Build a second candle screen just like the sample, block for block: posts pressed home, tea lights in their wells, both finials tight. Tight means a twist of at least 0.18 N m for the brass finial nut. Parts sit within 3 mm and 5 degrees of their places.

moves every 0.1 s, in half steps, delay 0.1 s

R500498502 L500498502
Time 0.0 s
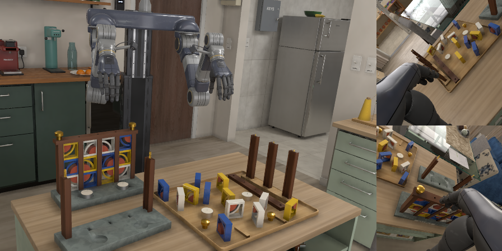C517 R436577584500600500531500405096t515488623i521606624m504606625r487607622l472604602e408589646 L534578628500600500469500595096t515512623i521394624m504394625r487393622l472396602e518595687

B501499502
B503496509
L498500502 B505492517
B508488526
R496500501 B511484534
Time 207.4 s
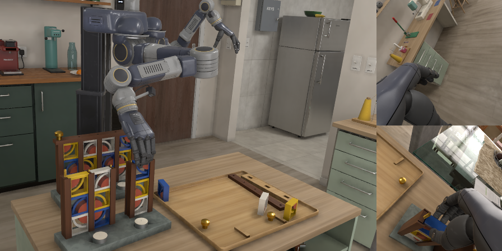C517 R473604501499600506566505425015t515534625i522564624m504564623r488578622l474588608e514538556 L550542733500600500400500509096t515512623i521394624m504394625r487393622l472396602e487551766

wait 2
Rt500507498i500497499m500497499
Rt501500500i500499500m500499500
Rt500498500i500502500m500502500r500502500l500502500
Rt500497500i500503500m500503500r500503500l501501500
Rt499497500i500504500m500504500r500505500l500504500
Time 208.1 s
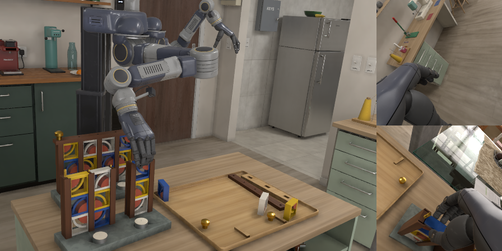C517 R473604501499600505566505425019t516531625i522565624m503565623r488579622l473589608e514538556 L550542733500600500400500509096t515512623i521394624m504394625r487393622l472396602e487551766

Rt499489500i500508501m500509501r500508500l500506499
Rt500487500i499509501m500510502r500507500
Ri499506501m500506502r500503500l499500500
Ri499503500m500503501r500498500l499497501
Rr500495500l499496501
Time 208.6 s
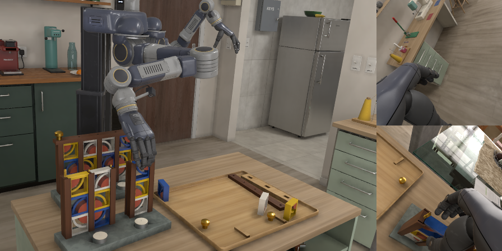C517 R473604501499600505566505425042t515518625i521575626m503575625r488587622l473591609e514538556 L550542733500600500400500509096t515512623i521394624m504394625r487393622l472396602e487551766

Rr500494500l499497501
Rr500493500l500495500
Rr500494500l500494500
Rl500492500
R498486500l500495499
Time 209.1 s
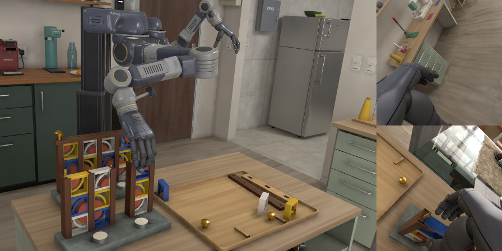C517 R473604501499600505566505425043t515517625i521576625m503576625r488578622l474579612e514538556 L550542733500600500400500509096t515512623i521394624m504394625r487393622l472396602e487551766

R498464500l499501498
R509450503l498506498
R531448504500498500500l499503499e519472535
R560462507498496500500e527474558
R585484511498496500500e533486579
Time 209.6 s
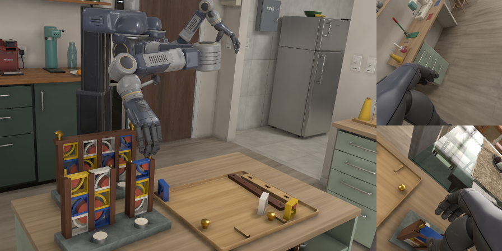C517 R480593502499600505567504426043t515517625i521576625m503576625r488577622l472580609e518532563 L550542733500600500400500509096t515512623i521394624m504394625r487393622l472396602e487551766

R598496515498496500500l500499500e533498592
R604498514498496500500e527500593
R604500512500496498500e519504582
R604502512500496498500e511502573
R604506512498496498500e506506568
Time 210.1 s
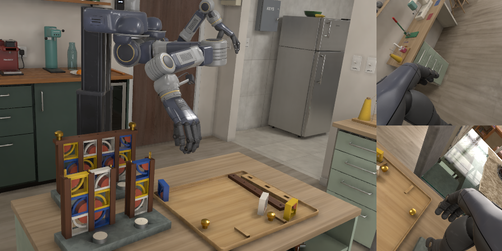C517 R506593506499600504569504428043t515517625i521576625m503576625r488577622l472579609e523532582 L550542733500600500400500509096t515512623i521394624m504394625r487393622l472396602e487551766

R604512512498494498500e505512560
R602518512498494500500e503518552
R599524510498496500500e499516541
R596532511498496498500e499522531
R594534512498496498500e500524524
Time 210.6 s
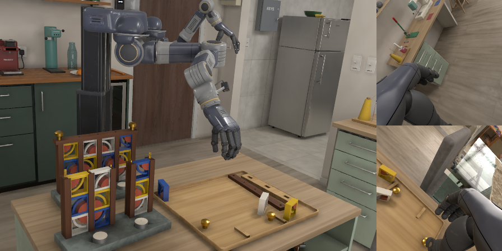C517 R535598509498600502573503431043t515517625i521576625m503576625r488577622l472579609e524535597 L550543733500600500400500509096t515512623i521394624m504394625r487393622l472396602e487552766

R594540512498496498500e499526514
R592550512500496498500e499536504
R591550510498496498500e498532502
R587554509498496498500
R585556509
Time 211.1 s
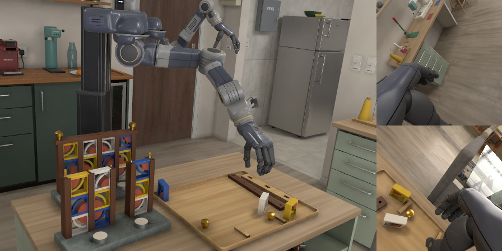C517 R564612514499600501576501435043t515517625i521576625m503576625r488577622l472579609e524545600 L550542733500600500400500509096t515512623i521394624m504394625r487393622l472396602e487552766

R585556507498496498500
R585554507498496498500e496536468
R583554507498496498500e494536458
R572546507e493534459
R554536505500498498500
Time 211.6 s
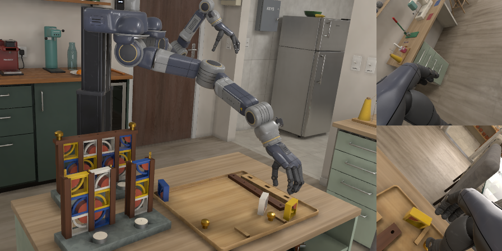C517 R586626516499600500578501437043t515517625i521576625m503576625r488577622l472579609e523553594 L550542733500600500400500509096t515512623i521394624m504394625r487393622l472396602e487551766

R533520500
R510508498
hold
hold
hold
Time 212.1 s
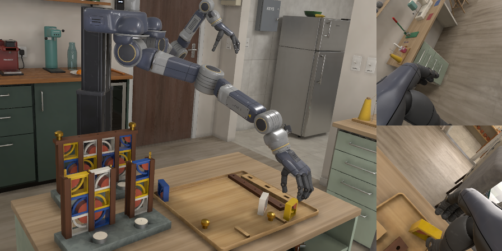C517 R592630517500600500578500438043t515517625i521576625m503576625r488577622l472579609e522557588 L550542733500600500400500509096t515512623i521394624m504394625r487393622l472396602e487551766

hold
hold
R496498499
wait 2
R496518501t500504499i500496500m501496500r499496500l500497500
R494536501500498500500t500505499i500498500m501499500l500496500
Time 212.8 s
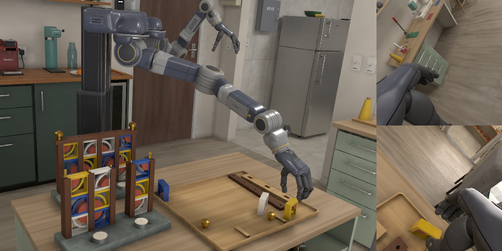C517 R592630517500600500578500438043t515517625i521576625m503576625r488577622l472579609e522557588 L550542733500600500400500509096t515512623i521394624m504394625r487393622l472396602e487551766

R494536501t499503500i500497500m500498500r500497500l500498500
R496526501500500500500t500504500i500498500l500498500
R496514501t500509498i500495499m500497499r500499500
Rt500502500i500499500m500499500
Rt500497500i500501500
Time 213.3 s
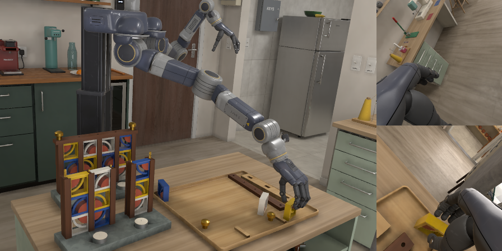C517 R591638517500600500579500438029t515527623i521570625m504572624r487573622l472575609e520562586 L550542733500600500400500509096t515512623i521394624m504394625r487393622l472396602e487551766

hold
Rt501507501i500497501m500496501r500505500l501506500
Rt500509500i501493499m500494499l502505500
Rt500511500i501492499m500493498r500505500l502505500
Rt501513497i501492498m500493497l502504499
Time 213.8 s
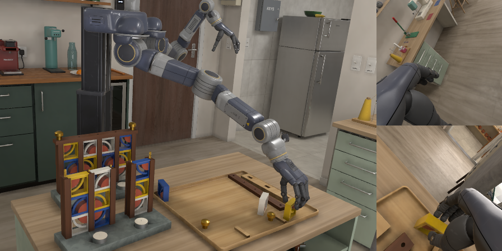C517 R591638517500600500579500438023t516530624i522567625m504568625r487577622l473579609e520562586 L550542733500600500400500509096t515512623i521394624m504394625r487393622l472396602e487551766

Rt502513497i500493498m500493497l501504500
Rt502514497i500493498m500493497
Rt501514496l500502500
Rt500514496i500493498l500503499
Rt499514496l500504499
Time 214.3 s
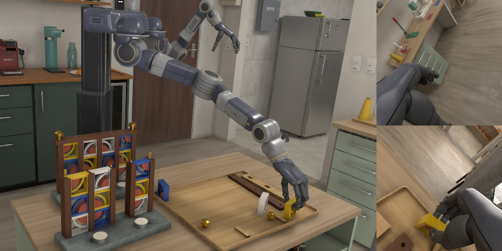C517 R591638517500600500579500438015t516534624i523565624m504564623r487579622l474584609e520562586 L550542733500600500400500509096t515512623i521394624m504394625r487393622l472396602e487551766

Rm501494497l500503500
Rl500501500
hold
hold
R493474497
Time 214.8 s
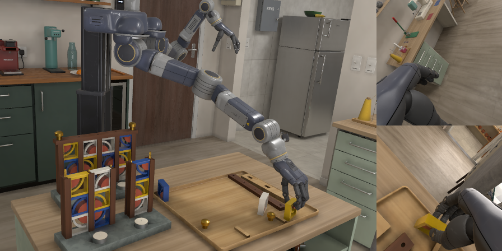C517 R591638517500600500579500438015t515534625i523564624m504565623r487579622l474587609e520562586 L550542733500600500400500509096t515512623i521394624m504394625r487393622l472396602e487551766

R482448493
R454440482500502500500e513458526
R426448471500504500500e512458522
R410456463500504502500e508466513
R403460461502504502500e505472503
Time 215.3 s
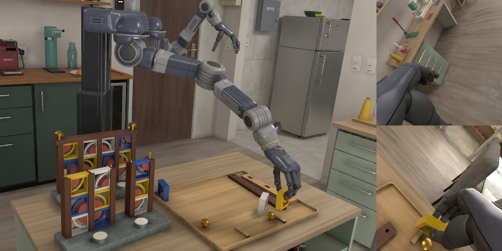C517 R577624511500600499577500436015t515534625i523564624m504564622r487579622l474587609e523552593 L550542733500600500400500509096t515512623i521394624m504394625r487393622l472396602e487552766

R401462459502504502500e503474495
R403462459500504502500e503478485
R403462461500506500500e503478481
R402460463502506500500e502476475
R403460467502504502500e501476469
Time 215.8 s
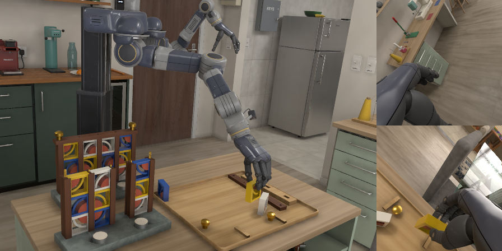C517 R551614500500600501574501433015t515534625i523564624m504564622r487579622l474587609e524545589 L550542733500600500400500509096t515512623i521394624m504394625r487393622l472396602e487551766

R401458467500504502500e499480470
R399458471500506502500e496482468
R400460475e495482462
R399464482502504502500e495478462
R398462484502506500500e493480459
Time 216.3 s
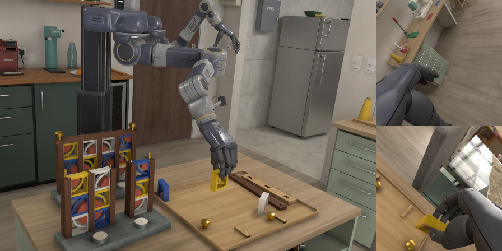C517 R523603493498600501571502430015t515534625i523564624m504564622r487579622l474587609e523539580 L550542733500600500400500509096t515512623i521394624m504394625r487393622l472396602e487552766

R398458486502506500500e490476457
R397460490502504502500e488480453
R395460495500504502500e483480450
R396460498500504500500e481476451
R397460502502504500500e476476445
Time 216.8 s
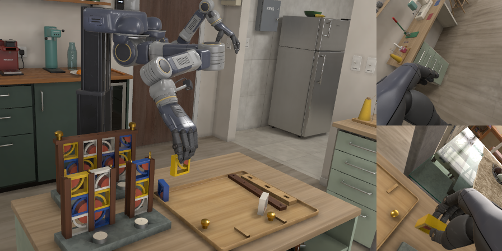C517 R495592490498600501568502427015t515534625i523564624m504564622r487579622l474587609e519533567 L550542733500600500400500509096t515512623i521394624m504394625r487393622l472396602e487552766

R397460504502506502500e474482446
R397460502502506502500e467480441
R397464502502504500500e460480436
R399472504500504500500e456482439
R409486504500504502500e458488447
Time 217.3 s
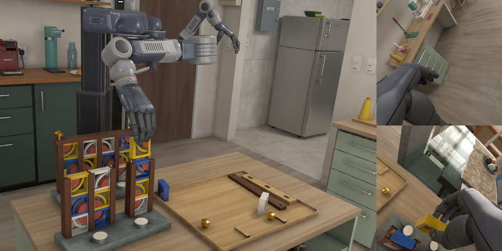C517 R467582491498600502564503423015t515534625i523564624m504564622r487579622l474587609e509527550 L550542733500600500400500509096t515512623i521394624m504394625r487393622l472396602e487552766

R443512502
R480536502
R498528500
hold
R498498500
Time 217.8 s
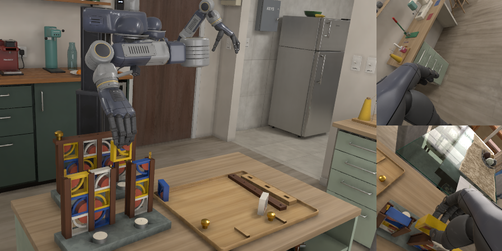C517 R460587491498600503564504423015t515534625i523564624m504564622r487579622l474587609e506530545 L550542732500600500400500509096t515512623i521394624m504394625r487393622l472396602e487551766

R496498501
hold
hold
hold
R500500502
hold
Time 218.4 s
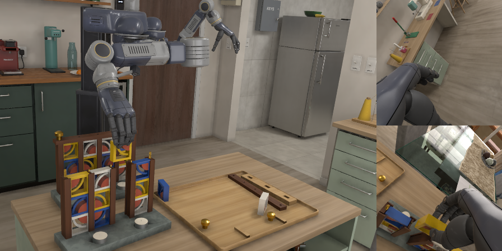C517 R460587491497600503564504423015t515534625i523564624m504564622r487579622l474587609e506530545 L550542733500600500400500509096t515512623i521394624m504394625r487393622l472396602e487551766

hold
hold
R498500500502502500500
R498504500506502499500
R498508500506500499500
R498510500504500499500
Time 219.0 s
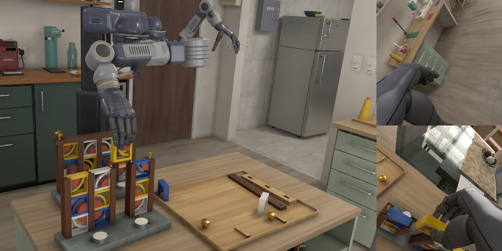C517 R460587491498600505563505422015t515534625i523564624m504564622r487579622l474587609e506530544 L550542733500600500400500509096t515512623i521394624m504394625r487393622l472396602e487551766

R498510500
R498508500
R498508500
R498508502
R498510502
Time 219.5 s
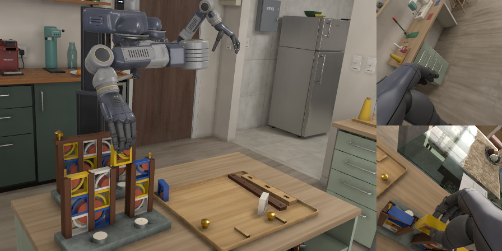C517 R460590491498600507563507423015t515534625i523564624m504564622r487579622l474587609e505532544 L550542733500600500400500509096t515512623i521394624m504394625r487393622l472396602e487551766

R498510500
R498508500
R498504500
hold
hold
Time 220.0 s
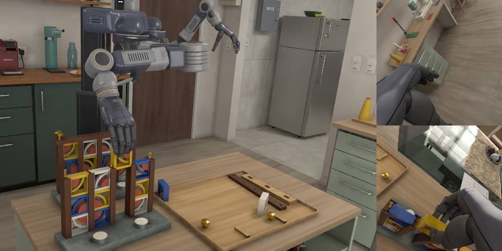C517 R460592491498600507563507423015t515534625i523564624m504564622r487579622l474587609e505533544 L550542733500600500400500509096t515512623i521394624m504394625r487393622l472396602e487551766

R498520500
R498544500e500516498
R496556501
R498558500
R498558500
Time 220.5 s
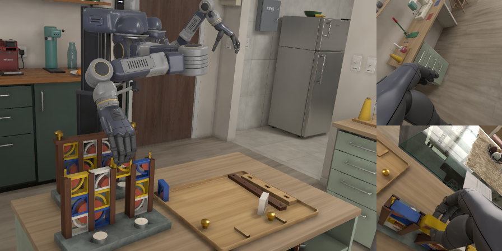C517 R460601491498600507563507423015t515534625i523564624m504564622r487579622l474587609e505536543 L550542733500600500400500509096t515512623i521394624m504394625r487393622l472396602e487551766

R498556500e498526498
R498556500e495522497
R498556500
R498546500
R498532500
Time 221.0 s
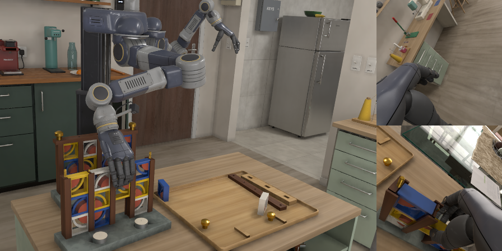C517 R460618491498600507563507423015t515534625i523564624m504564622r487579622l474587609e504546542 L550542733500600500400500509096t515512623i521394624m504394625r487393622l472396602e488551766

R498518502
hold
R498498500
hold
Rt500511497i499495499m500495498l500501500
Rt500504499i500498499m500498499
Rt500499500i500501500m500501500r500501500
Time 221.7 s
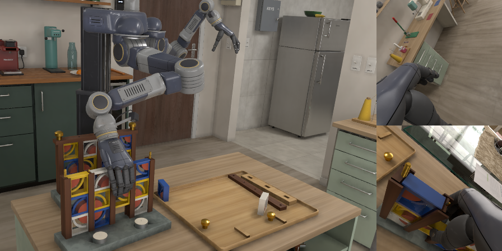C517 R460622491498600507563506423016t515534625i523564624m504564622r487579622l474587609e503548542 L550542733500600500400500509096t515512623i521394624m504394625r487393622l472396602e487552766

Rt500498500i500502500m500502500r500503500l501500500
Rt500497500i500504500m500503500r500504500l500504499
Rt500496500i500505500m500504500r500505500l500506499
Rt500486500i500511501m500512502r500508500l499508498
Ri499508501m500510502r500506500l499504499
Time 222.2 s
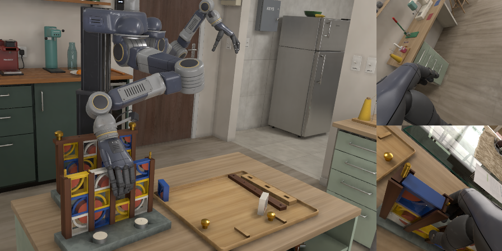C517 R460622491498600507563506423025t515529625i523569624m504569623r487583622l473592608e503548542 L550542733500600500400500509096t515512623i521394624m504394625r487393622l472396602e487552766

Rt500490499i498505501m500506502r500501500l500499500
Rm500500501r500496500l500496502
Rr500494500l500495502
Rr500494500l500495501
R498496500r500494500l500494501
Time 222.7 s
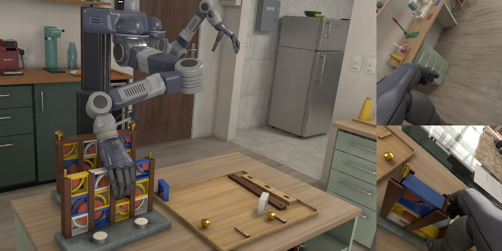C517 R460622491498600507563506423044t515517624i521576626m504576625r487583622l473591609e503548542 L550542733500600500400500509096t515512623i521394624m504394625r487393622l472396602e487552766

R498472500r500495500l500493500
R498444502m500501500l499496500e507468503
R498426502r500498500l500494500e507456503
R498416500e509452504
R498412502502502500500e507452507 Le502504500
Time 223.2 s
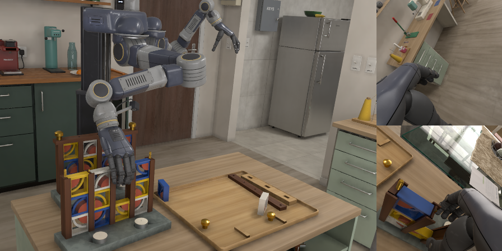C517 R460609491498600506563506423044t515517624i521576626m504577625r487577622l472581609e505539543 L550542733500600500400500509096t515512623i521394624m504394625r487393622l472396602e487552766

R499414506502506500500e513456514
R507434515500518500500e524464530
R515456526500530500500e538472550
R520470531498536500500
R520478533498538498500
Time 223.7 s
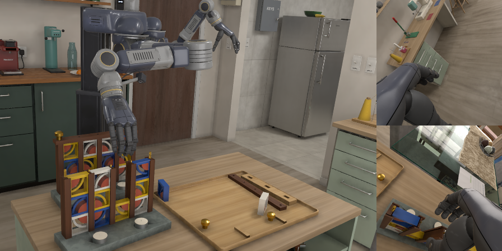C517 R462592494499600507552506415044t515517624i521576626m504577625r487577622l473579609e510531549 L550542732500600500400500509096t515512623i521394624m504394625r487393622l472396602e488552766

R518482531500538498500
R518486529500536500500
R518486529498536500500e535496583
R520488531498536500500
R520492531500536500500
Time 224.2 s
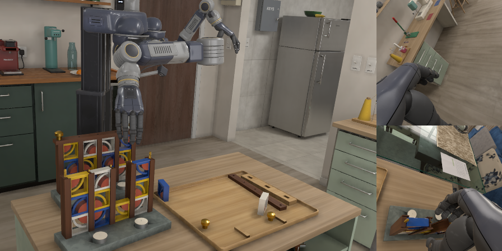C517 R468586504502600504515504401044t515517624i521576626m504577625r487577622l473579609e521530574 L550542733500600500400500509096t515512623i521394624m504394625r487393622l472396602e488552766

R518498531500538502500
R518502529498538502500
R519508529498536500500
R519516529500536500500
R519526529500538500500e497528582
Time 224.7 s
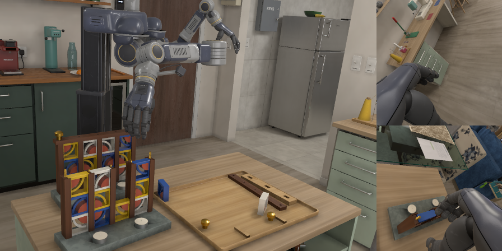C517 R474587513502600503480503402044t515517624i521576626m504577625r487577622l473579609e524536598 L550542733500600500400500509096t515512623i521394624m504394625r487393622l472396602e488552766

R519536529500538500500e491534575
R519546529500536500500e488538569
R519556529500536500500e485542562
R519562529500538502500e482548556
R518568529500538502500e480548546
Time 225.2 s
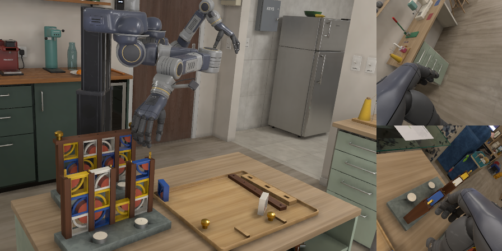C517 R479597520502600501450502413044t515517624i521576626m504577625r487577622l473579609e521544614 L550542733500600500400500509096t515512623i521394624m504394625r487393622l472396602e488552766

R518570529500538500500
R517568527498538500500
R517568527498538500500
R519568529500538500500
R519566529500538500500e492522501
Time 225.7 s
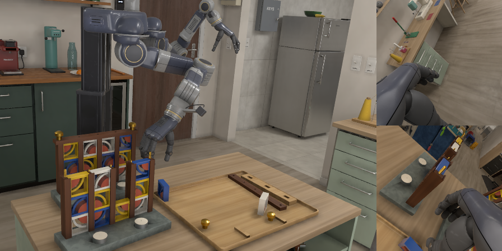C517 R485616529501600499423500437044t515517624i521576626m504577625r487577622l473579609e515557624 L550542733500600500400500509096t515512623i521394624m504394625r487393622l472396602e488552766

R516556523500532500500
R513544518500524500500
R506524509502514500500
R500508502
hold
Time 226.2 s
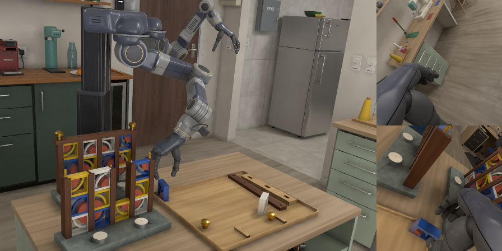C517 R489630535500600500409500459044t515517624i521576626m504577625r487577622l473579609e514562624 L550542733500600500400500509096t515512623i521394624m504394625r487393622l472396602e488552766

hold
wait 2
R497500496
R499500496
hold
hold
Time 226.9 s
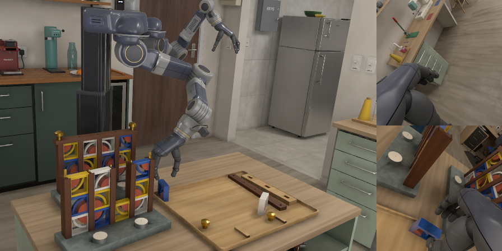C517 R489630535500600500409500459044t515517624i521576626m504577625r487577622l473579609e514562623 L550542733500600500400500509096t515512623i521394624m504394625r487393622l472396602e488552766

hold
R498518498i500499500r500496500l500496500
R498536498t500505500i500496500m500499500
R498536498t500503500m500497500l500498500
R498526498t500504500m500499500l500498500
R498514498t501510499i500494499m500496500l500499500
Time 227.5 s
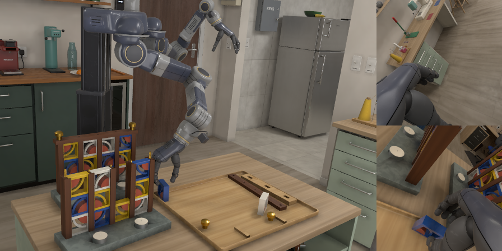C517 R489636535500600500409500459038t515520624i521572626m504575625r488573622l473576609e512566622 L550542733500600500400500509096t515512623i521394624m504394625r487393622l472396602e488552766

Rt500501500i500499500m500499500
Rt500506499i500497499m500498500
Rt499496500i500503500
Rt501505501i500497501m500496501r500505500l501505500
Rt501508500i501493498m499496500l502505500
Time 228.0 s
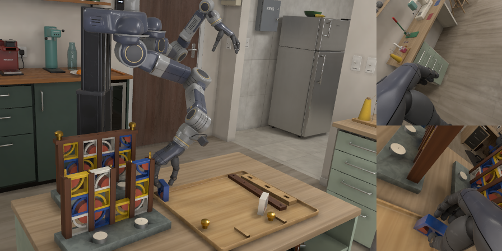C517 R489638535500600500409500459032t515525624i521570625m504573625r488573622l473575609e512566622 L550542733500600500400500509096t515512623i521394624m504394625r487393622l472396602e488552766

Rt501510500i501492499m500493498
Rt501512498i501492498m500493497l502504500
Rt501513498i500493498m500493498
Rt501514497m500493497l500504500
Rt500514496m500493497l500504499
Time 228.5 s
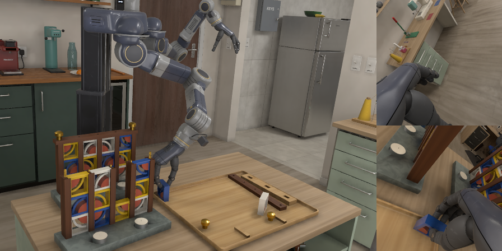C517 R489637535500600500409500459016t516533625i523564624m504565624r488578622l475582609e512566622 L550542733500600500400500509096t515512623i521394624m504394625r487393622l472396602e488552766

Rt499514496l499504499
hold
Rt499514496
hold
hold
R497474496500496500500e505482503
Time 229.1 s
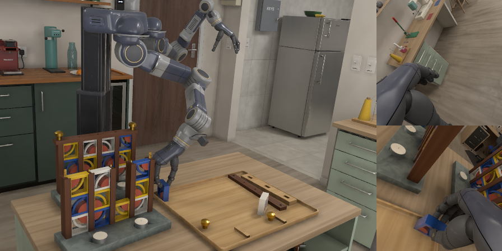C517 R489637535500600500409500459015t515534625i523564624m504564623r488578622l474586609e512566622 L550542733500600500400500509096t515512623i521394624m504394625r487393622l472396602e488552766

R495448495500492500500e508470509
R492438489500482500500e506470513
R487440484500472500500
R484446480500466500500
R484452479500464500500
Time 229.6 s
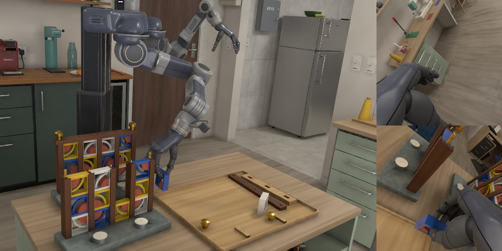C517 R488624532500600500417500444015t515534625i523564624m504564623r488578622l474586609e514559625 L550542733500600500400500509096t515512623i521394624m504394625r487393622l472396602e488552766

R484454479500464500500
R486454478500464500500e511468492
R484454479500464500500e512468490
R484454479500464500500e512474486
R484456479500464500500e515472479
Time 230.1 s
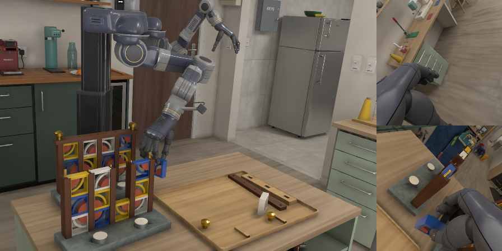C517 R484611527500600500441500419015t515534625i523564624m504564623r488578622l474586609e517552623 L550542733500600500400500509096t515512623i521394624m504394625r487393622l472396602e488552766

R484456480500464500500e513474473
R484456480500462500500e515476471
R484454480500462500500
R484454480502464500500
R486456480502464500500
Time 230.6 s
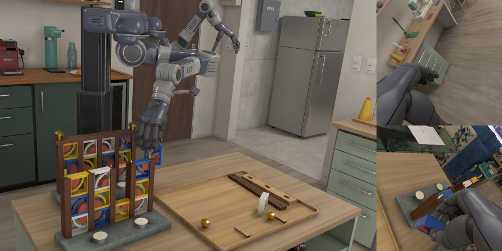C517 R481599522500600500469501405015t515534625i523564624m504564623r488578622l474586609e520546616 L550542733500600500400500509096t515512623i521394624m504394625r487393622l472396602e488552766

R484456479500464500500
R484456479500464500500
R482456477500462500500
R481460475500462500500
R478464469502464500500e495456407
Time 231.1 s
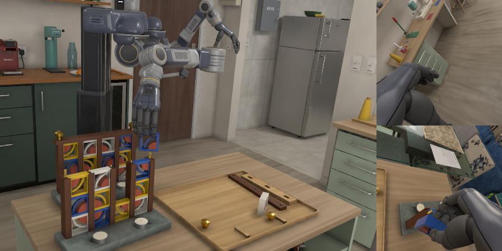C517 R476586515500600501507501400015t515534625i523564624m504564623r488578622l474586609e524538592 L550542733500600500400500509096t515512623i521394624m504394625r487393622l472396602e488552766

R475468464502464500500
R470474459500464500500
R465482451500464500500
R461490442502464500500
R456496437502464500500
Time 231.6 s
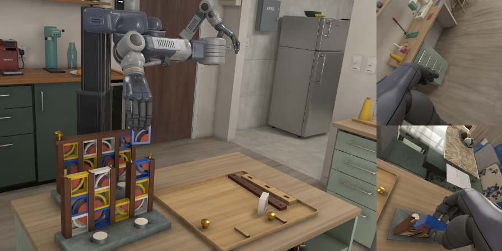C517 R469579504499600502541502409015t515534625i523564624m504564623r488578622l474586609e517529562 L550542733500600500400500509096t515512623i521394624m504394625r487393622l472396602e488552766

R454508437500466500500e442488405
R457520445500472498500
R474532466500484498500
R490538490500494500500
R498526500
